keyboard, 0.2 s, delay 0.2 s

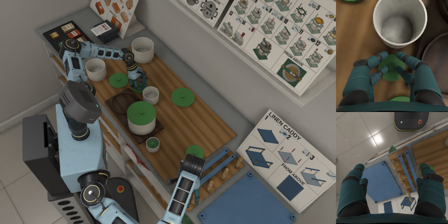R 125 1217 446, 0 100 0, -25 0 97, 112, tips 19 -66 131, 19 66 131, -19 66 131, -19 -66 131. L -102 1447 1138, 33 91 -24, -60 0 -80, 15, tips 19 16 131, 19 -16 131, -19 -16 131, -19 16 131. Base. Camera 1492, 3 83 55, 100 -4 0

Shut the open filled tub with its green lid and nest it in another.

L> x14 thumb 0 -3 0 index 0 3 0 middle 0 3 0 ring 0 -3 0
